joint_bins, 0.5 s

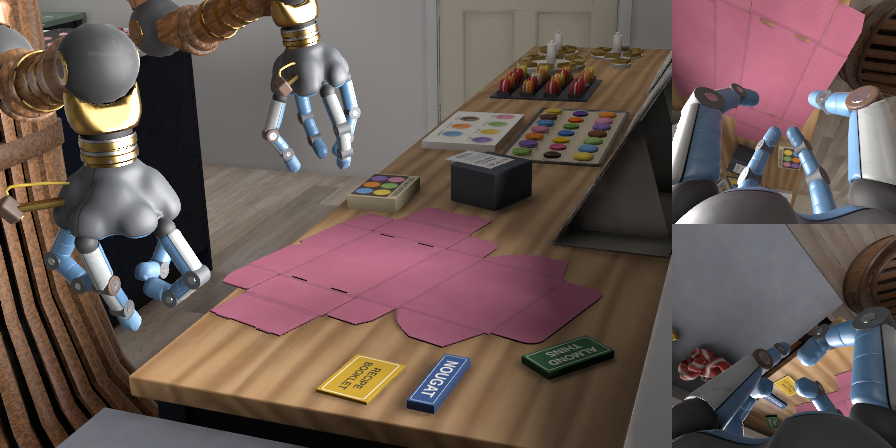R joints 17 21 16 83 -6 -103 -124, 616 -538 963, 0 0 -100, 0 100 0, 14, tips 0 0 179, 35 0 132, 0 34 132, -34 0 132. L joints -15 10 -10 100 -7 -107 72, 595 55 989, 12 11 -99, -65 -74 -16, 59, tips 0 59 179, 60 0 179, 0 -20 179, -19 0 179. Torso joints 617. Base. Camera 1228 -1335 1411, -38 86 -34, 92 39 -5

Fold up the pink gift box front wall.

128 128 128 128 128 128 128 19 128 128 128 128 128 128 128 128 128 128 128 128 133 120 120 129 121 148 63 78 128 128 128 128 128 128 128 128 128 128 128 128 128 128 128 128
